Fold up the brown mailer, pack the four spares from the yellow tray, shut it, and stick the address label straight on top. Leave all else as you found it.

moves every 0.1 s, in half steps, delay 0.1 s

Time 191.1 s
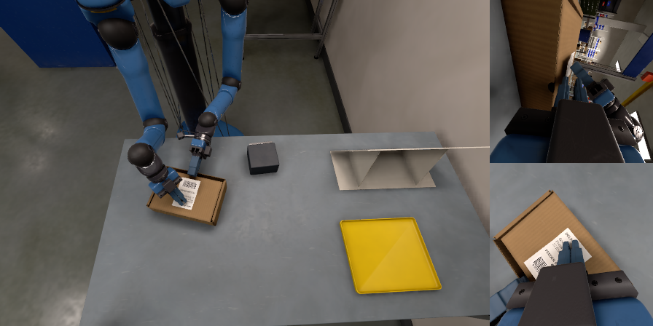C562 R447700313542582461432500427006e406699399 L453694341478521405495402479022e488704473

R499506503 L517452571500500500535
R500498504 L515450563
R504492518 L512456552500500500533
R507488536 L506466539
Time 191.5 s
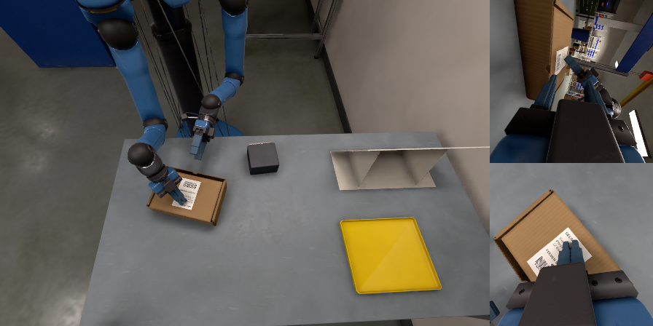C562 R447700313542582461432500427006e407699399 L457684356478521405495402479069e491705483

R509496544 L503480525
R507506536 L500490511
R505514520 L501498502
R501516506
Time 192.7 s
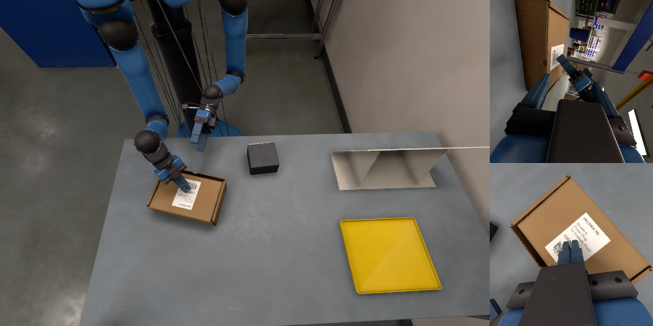C562 R450699327541582462432500427006e406702410 L458680361478521405495402479080e491705484

R505514522
R503516507
R500512500
hold
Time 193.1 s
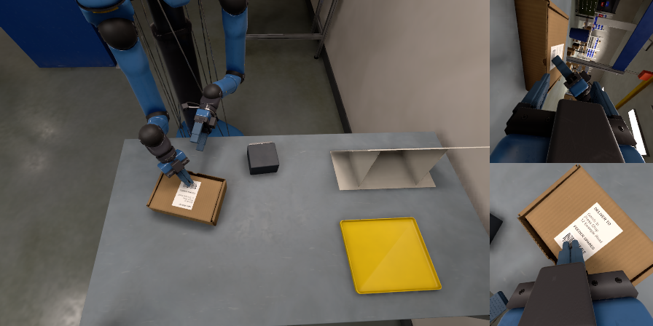C562 R451701331542582461432500427006e405703413 L458680361478521405495402479080e491705485

R500504500
R501490497
R488464499497500499526
R468438501487502499500
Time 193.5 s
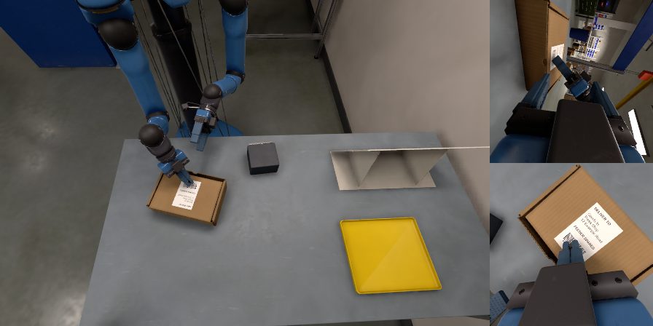C562 R451699331542582461432500427006e405702411 L458680361478521405495402479080e491705485

R451422502480502500540
R444416501478502499540
R450426501479502498540
R463444501485500500540
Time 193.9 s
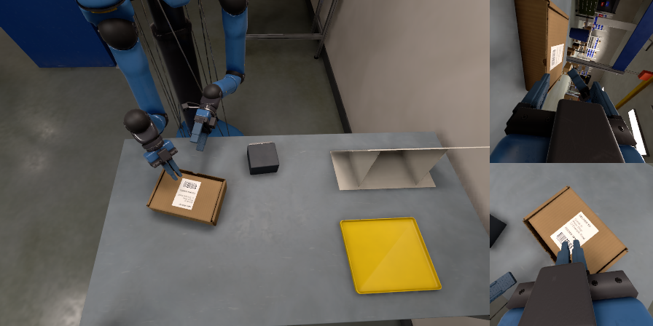C562 R440682332542575449431489429024e404702408 L458680361478521405495402479080e491705485

R478466499491500500540
R491486500496500500535
hold
hold
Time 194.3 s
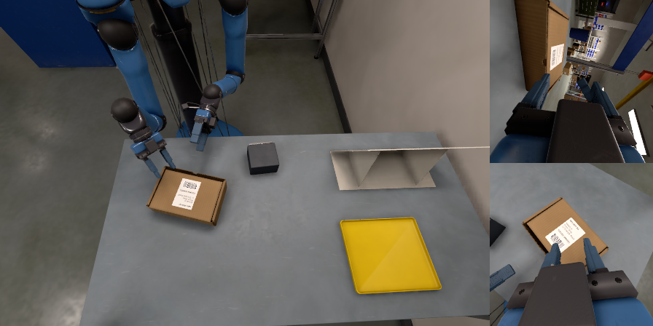C562 R436676331542572444431485429054e403701406 L458680361478521405495402479080e491705485

hold
hold
hold
hold
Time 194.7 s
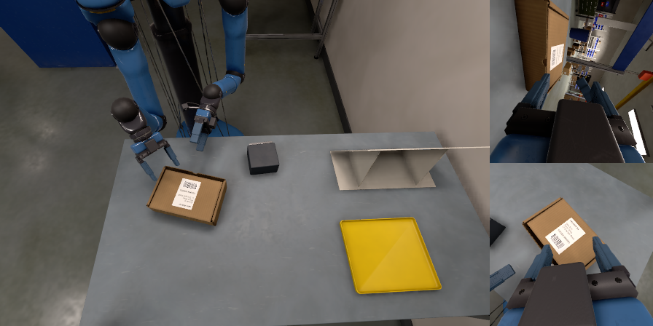C562 R436676332542572444431485429080e403701406 L458680361478521405495402479080e491705485

hold
hold
hold
hold
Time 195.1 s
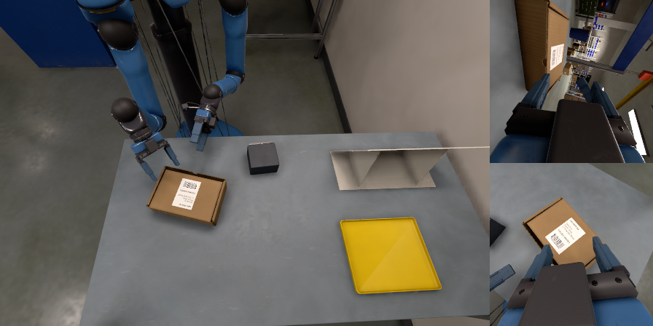C562 R436676332542572444431485429080e403701406 L458680361478521405495402479080e491705485

hold
hold
hold
hold
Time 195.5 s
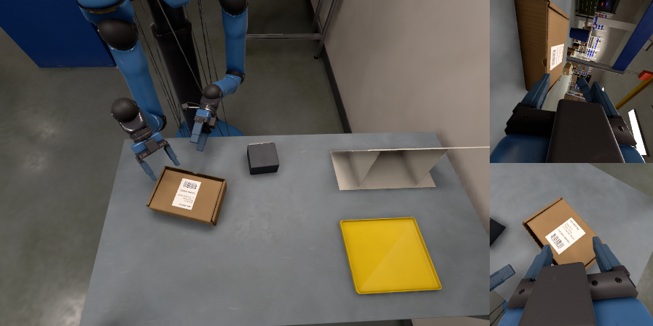C562 R436676332542572444431485429080e403701406 L458680361478521405495402479080e491705485

done
